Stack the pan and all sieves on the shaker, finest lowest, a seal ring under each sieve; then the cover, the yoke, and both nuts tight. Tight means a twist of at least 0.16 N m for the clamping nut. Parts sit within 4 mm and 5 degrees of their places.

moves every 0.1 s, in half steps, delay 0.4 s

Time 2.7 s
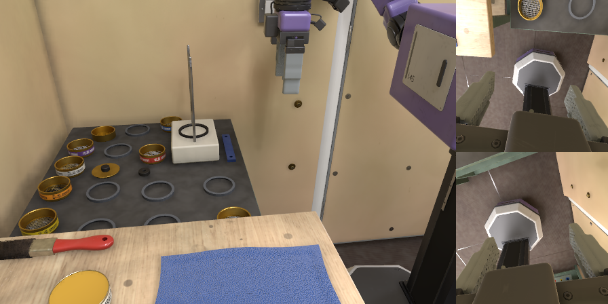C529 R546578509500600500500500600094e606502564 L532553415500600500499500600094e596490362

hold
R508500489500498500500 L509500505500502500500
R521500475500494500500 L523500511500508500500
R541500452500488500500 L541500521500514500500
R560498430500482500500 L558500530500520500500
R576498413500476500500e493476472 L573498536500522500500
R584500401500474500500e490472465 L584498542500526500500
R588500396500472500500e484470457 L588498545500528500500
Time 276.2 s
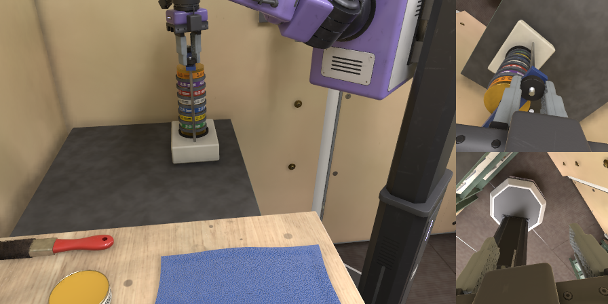C529 R559554516500600500537500593094e625465556 L479563486500600501418500443029e479499402

hold
L498500496500500500513
hold
hold
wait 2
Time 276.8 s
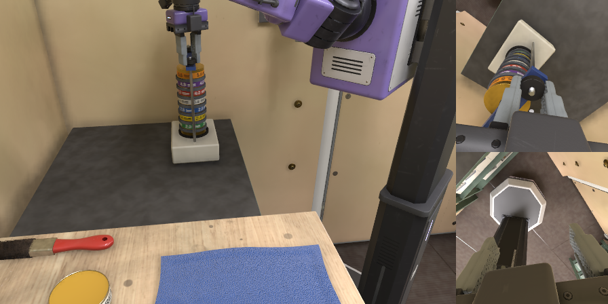C529 R559553516500600500537500593094e625465556 L479563486500600501418500443031e479499402

L504500503
hold
hold
hold
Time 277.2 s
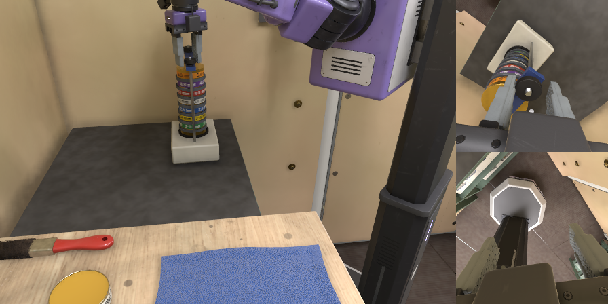C529 R559553516500600500537500593094e625465556 L478563486500600501418501443042e479499402

L501480497498502501500
L505458497
L518432500
L537420504
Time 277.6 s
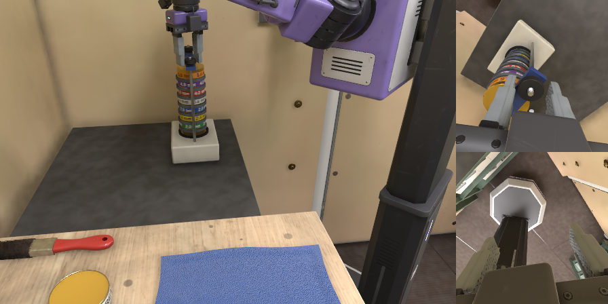C529 R559553516500600500537500593094e625465556 L478563486500600501418501443042e479499402

L565428507
L588446509
L601462512499500498500
L601472512
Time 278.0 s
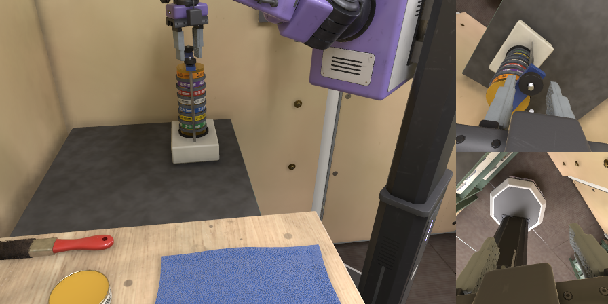C529 R559553516500600500537500593094e625465556 L480557486500600500417500444042e481495402

L587478512e511472523
L566484509
L539490504
L519494502
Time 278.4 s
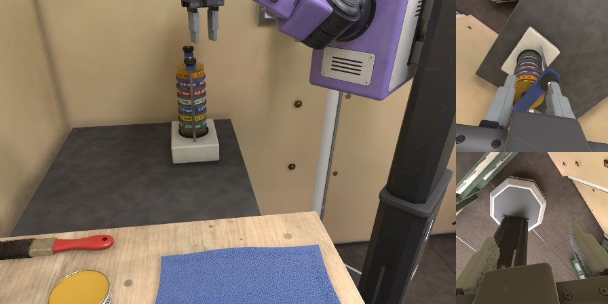C529 R559553516500600500537500593094e625465556 L493548487500600500417500444042e483488404

hold
hold
hold
hold
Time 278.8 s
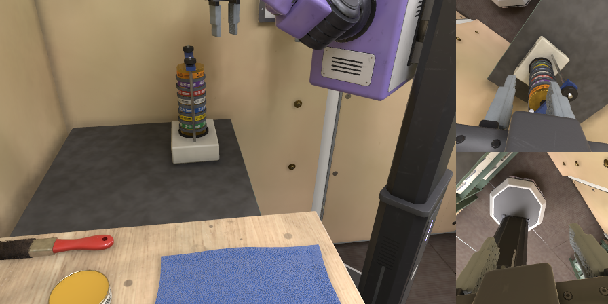C529 R559553516500600500537500593094e625465556 L503545489500600500417500444042e484485407

hold
hold
hold
hold
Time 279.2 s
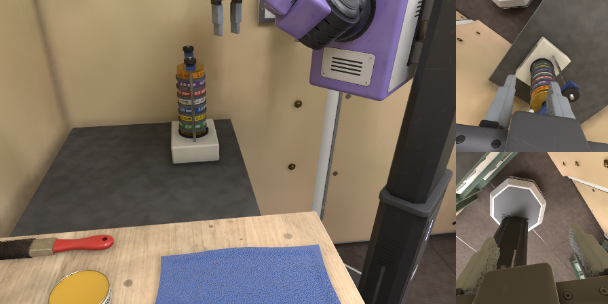C529 R559553516500600500537500593094e625465556 L503545489500600500417500444042e484485407

hold
hold
hold
hold
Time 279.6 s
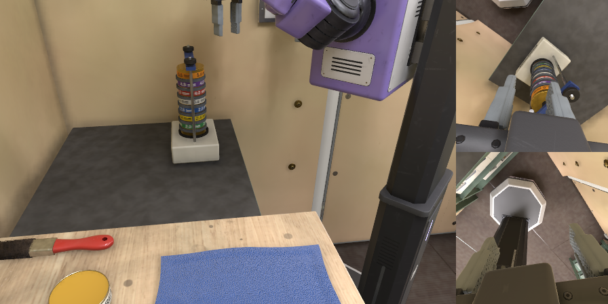C529 R559553516500600500537500593094e625465556 L503545489500600500417500444042e484485407

done
